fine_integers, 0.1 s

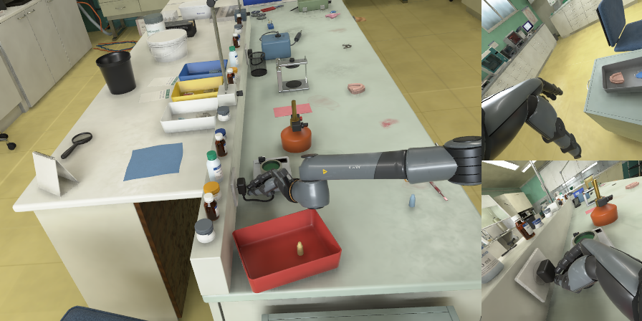R 535 -841 57, 56 -70 -43, -79 -61 -3, 1, tips 17 38 123, 24 55 125, 6 55 125, -13 40 67. L 606 -13 260, 0 0 -100, -100 0 0, 96, tips 17 13 122, 29 -106 123, 6 -107 125, -18 -107 121. Camera 1103 -117 792, -50 -66 -56, -73 67 -14
53546,-84111,5706,20919,-10497,13378,51,1659,3808,12340,2421,5520,12480,560,5497,12468,-1310,4012,6660,60604,-1253,25962,22216,-22210,1,9600,1684,1263,12196,2906,-10597,12349,560,-10689,12460,-1799,-10703,12099

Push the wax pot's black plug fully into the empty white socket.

53966,-84560,5628,20930,-10474,13412,48,1705,3855,12377,2441,5528,12488,560,5459,12461,-1346,4009,6672,60627,-1285,25950,22222,-22201,-7,9600,1684,1263,12196,2906,-10597,12349,560,-10689,12459,-1799,-10703,12099
